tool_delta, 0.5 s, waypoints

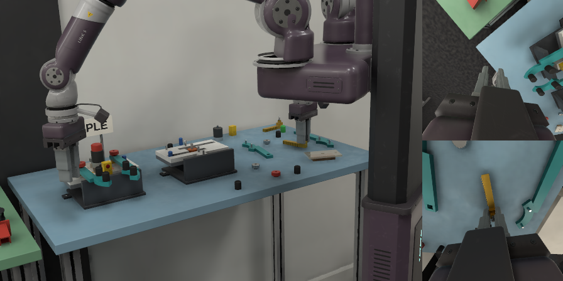R 278 494 1710, 0 100 1, 69 0 73, 13. L -332 385 1138, -1 100 -1, 29 1 96, 21. Base. Camera 527, -1 27 96, 100 5 0

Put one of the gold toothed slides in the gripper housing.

R548365435501499568487 L500499501500500500500 B500500500
